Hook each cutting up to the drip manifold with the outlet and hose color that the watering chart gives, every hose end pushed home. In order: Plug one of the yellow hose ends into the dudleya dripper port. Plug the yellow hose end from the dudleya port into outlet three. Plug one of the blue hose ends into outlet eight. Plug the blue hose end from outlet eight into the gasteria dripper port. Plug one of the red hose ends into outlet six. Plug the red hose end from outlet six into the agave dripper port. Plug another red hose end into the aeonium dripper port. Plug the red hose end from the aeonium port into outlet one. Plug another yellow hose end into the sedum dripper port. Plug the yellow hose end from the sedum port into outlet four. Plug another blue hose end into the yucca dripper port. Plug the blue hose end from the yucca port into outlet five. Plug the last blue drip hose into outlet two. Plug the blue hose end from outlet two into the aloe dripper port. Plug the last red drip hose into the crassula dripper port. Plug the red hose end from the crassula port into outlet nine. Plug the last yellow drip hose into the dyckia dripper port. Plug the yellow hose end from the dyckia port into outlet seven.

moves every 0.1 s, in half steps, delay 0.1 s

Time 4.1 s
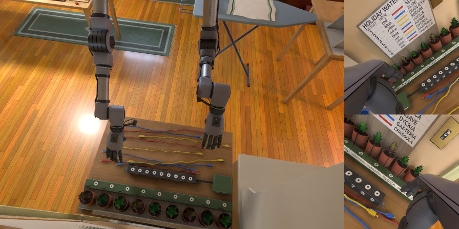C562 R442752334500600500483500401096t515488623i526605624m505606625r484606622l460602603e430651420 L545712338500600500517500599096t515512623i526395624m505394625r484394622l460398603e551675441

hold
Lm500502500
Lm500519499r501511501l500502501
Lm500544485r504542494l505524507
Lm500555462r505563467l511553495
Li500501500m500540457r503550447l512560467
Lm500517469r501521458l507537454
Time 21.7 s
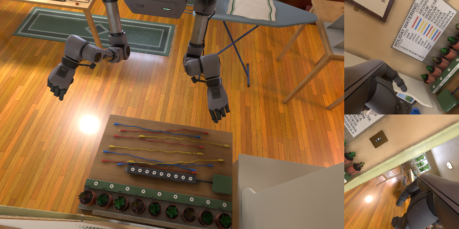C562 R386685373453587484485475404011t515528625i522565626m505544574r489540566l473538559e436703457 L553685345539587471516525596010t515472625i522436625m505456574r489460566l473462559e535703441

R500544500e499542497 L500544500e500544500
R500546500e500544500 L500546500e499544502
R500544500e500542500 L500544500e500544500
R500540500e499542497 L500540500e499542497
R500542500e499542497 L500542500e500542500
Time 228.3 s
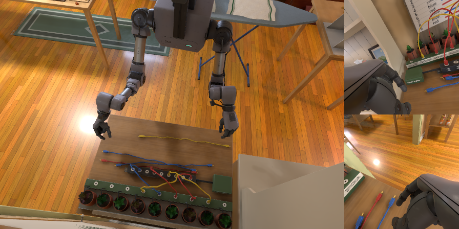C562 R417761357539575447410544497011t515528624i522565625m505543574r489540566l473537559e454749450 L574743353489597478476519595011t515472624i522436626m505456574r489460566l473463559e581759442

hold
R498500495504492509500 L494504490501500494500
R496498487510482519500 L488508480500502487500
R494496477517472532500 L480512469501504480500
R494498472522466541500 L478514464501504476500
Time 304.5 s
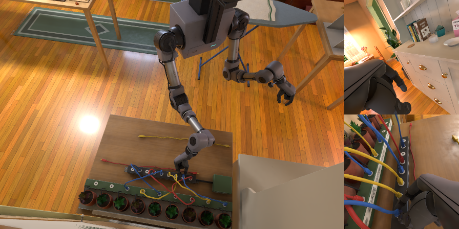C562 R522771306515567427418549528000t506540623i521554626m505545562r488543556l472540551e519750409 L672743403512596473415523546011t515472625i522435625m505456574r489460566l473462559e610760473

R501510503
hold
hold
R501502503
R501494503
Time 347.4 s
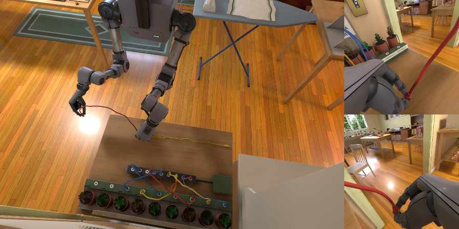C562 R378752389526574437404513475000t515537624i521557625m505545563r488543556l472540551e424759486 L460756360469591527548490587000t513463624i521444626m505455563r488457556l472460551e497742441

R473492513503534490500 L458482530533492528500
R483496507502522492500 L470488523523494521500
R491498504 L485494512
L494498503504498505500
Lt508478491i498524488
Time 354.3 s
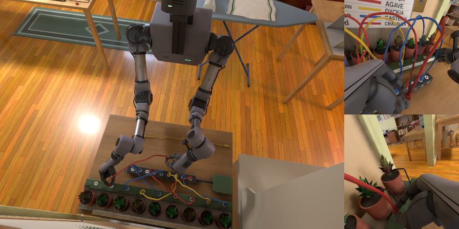C562 R428768295514566426401514495000t515537624i521557625m505545563r488543556l472540551e467744410 L503751320445572542540479589000t515464624i521445626m505455563r488457556l472460551e545743396

R500512500
R500510500
hold
hold
R500504500
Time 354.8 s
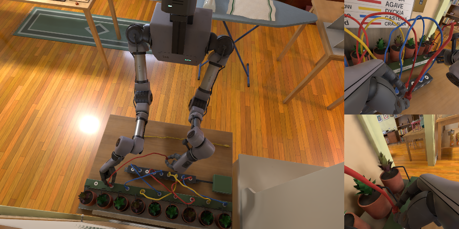C562 R428769295514565426401514495000t515537624i521556625m505545563r488543556l472540551e467745411 L503751320445572542540479589000t515464624i521445626m505455563r488457556l472460551e545743396

hold
hold
hold
hold
hold
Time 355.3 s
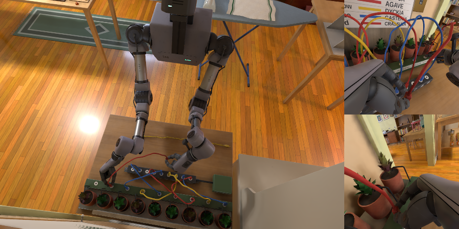C562 R428769295514565426401514495000t515537624i521556625m505545563r488543556l472540551e467745411 L503751320445572542540479589000t515464624i521445626m505455563r488457556l472460551e545743396

Lt505478492i498524488
hold
R500506500t504522491
R500510500
R502514501
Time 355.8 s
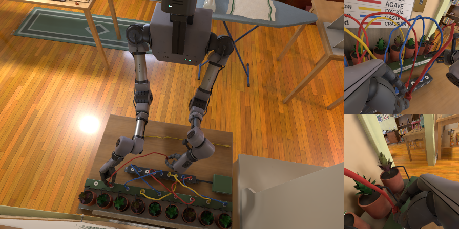C562 R428770295514565425401514495000t515537624i521556625m505545563r488543556l472540551e467745411 L503751320445572542540479589000t514464624i521445626m505455563r488457556l472460551e545743396

R502516501
R502516501
R501518503
R503518504
hold
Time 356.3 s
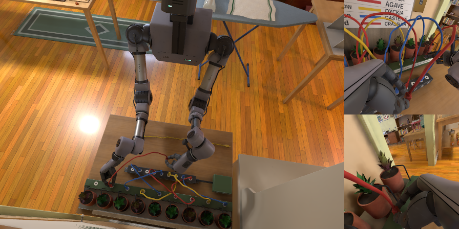C562 R428771295513565425401514494000t515536624i521556625m505545563r488543556l472540551e467745411 L502751320445572542540479589000t514464624i521445626m505455563r488457556l472460551e545743396

R502516501
R502516501
R502516501
R504516502
R502518501
hold
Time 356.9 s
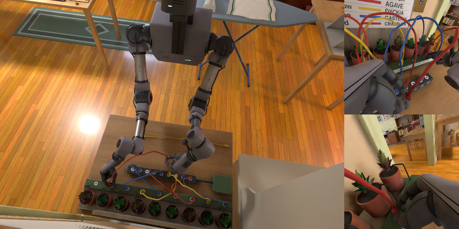C562 R428772295513565425401514494000t515536624i521556625m505545563r488543556l472540551e467745411 L502751320445572542540479589000t514464624i521445626m505455563r488457556l472460551e545743396

R503518504i498480491 Lt506477491
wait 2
Rt504521492i498481491
R502516501t502510497i499490497 L502500501500498500500
R504512502t499500500i500499500 L504500500500496500500
Rt500499500i500501500 L506500501500496500500
R503508504 L507500499500496500500
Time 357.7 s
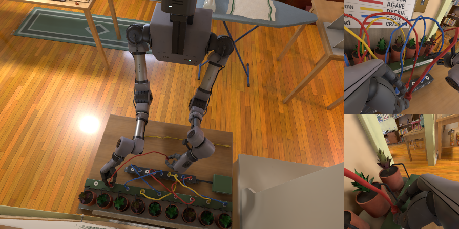C562 R428773295513565426401514495002t515535624i521558626m505545563r488543556l472540551e467745411 L503751320444572541538479590000t514464624i521445626m505455563r488457556l472460551e545743396

R500490518502498501500t500499500i500500499 L509500500500494500500
R499478533504496505500t500498500i500500499 L509500500500492500500
R497472541510490512500t500495500i500504499m500500501r500499501l500500501 L509500500500492500500
R493470539514482521500t500495500i501506500m500499505r500498505l500499504 L510500498500492500500
R490464542520472531500t500496500m500498507r500497506l500499504 L510500498500492500500
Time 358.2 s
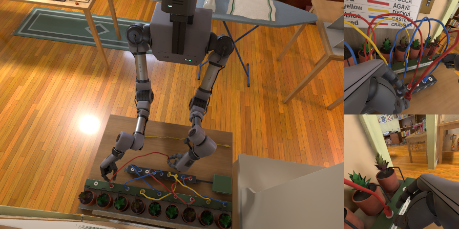C562 R428767303513571431401506488008t515531624i522562625m505544565r488542557l472540552e468749416 L505751319442572537532479592000t514464624i521445626m505455563r488457556l472460551e546745398

R488462550525466538500i500502501m500499507r500498507l500499504 L510502498500492500500
R484458570527464539500m500500506r500499505l500499504 L510502498500492500500
R480456591526466536500l500499504 L510500498500492500500
R478460608520476526500r500500502l500499503 L509500500500492500500
R476464616511484517500m500500501 L509502500500492500500
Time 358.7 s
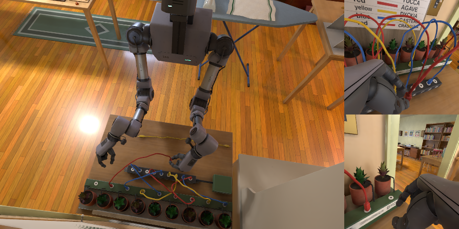C562 R423757324505587451411482459010t515529624i522564626m505543573r489540565l473538559e468755428 L508751319439572533526479594000t514464624i521445626m505455563r488457556l472460551e546746400

R473462612511486514500 L507502499500494500500
R472458607515482519500 L504500500500496500500
R470452597518480523500 L504498497500496500500
R473456583518478523500 L504500500500496500500
R479466561515482519500 L504500500500496500500
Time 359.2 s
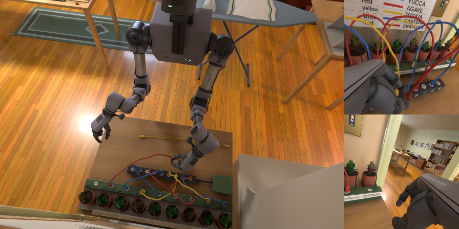C562 R415746352496592462423473442010t515529624i522564626m505543574r489540566l473538559e459761442 L509751319438572530521479595000t514464624i521445626m505455563r488457556l472460551e547747401

R485478542511488513500 L503500499
R492488520505494507500
hold
hold
hold
hold
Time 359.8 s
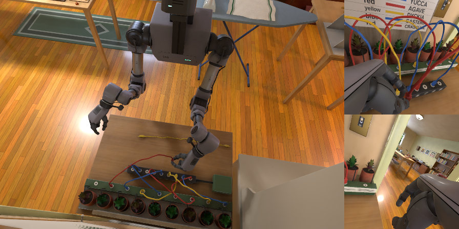C562 R413743358492594466428471437010t515529624i522564626m505543574r489540566l473538559e454762445 L510751318437572529520479596000t514464624i521445626m505455563r488457556l472460551e547747401

B500499500
B499494498
B498485494
B496474490
L494500503500498500500 B494464487
B493455484
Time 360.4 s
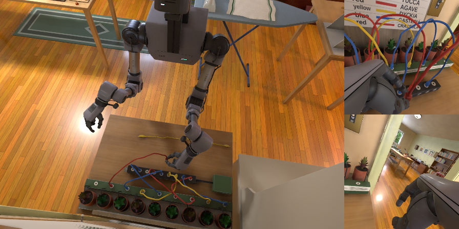C562 R403743362491594466427471438010t515529624i522564626m505543574r489540566l473538559e449762447 L500751321438572530522479595000t514464624i521445626m505455563r488457556l472460551e540747402

L499502502 B492447480
L496502500 B491441478
B489436476
B489433475
B489433475
